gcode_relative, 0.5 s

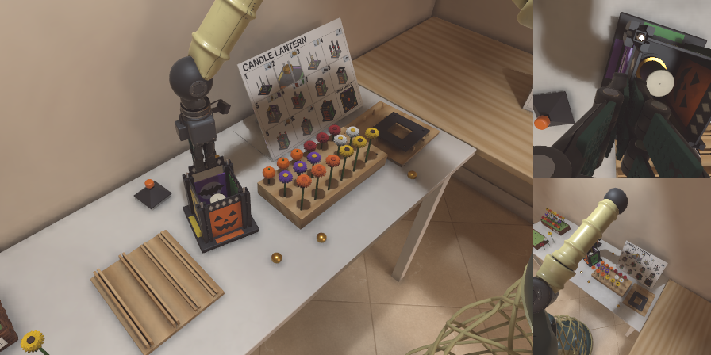R 689 -489 178, 0 1 -100, -41 91 1, 2. Base. Camera 552 229 878, -1 -69 -73, -100 2 0

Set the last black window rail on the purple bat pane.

G91 G1 X-1.4 Y-1.0 Z-5.9 A0.0 B0.0 C0.5 S0.0
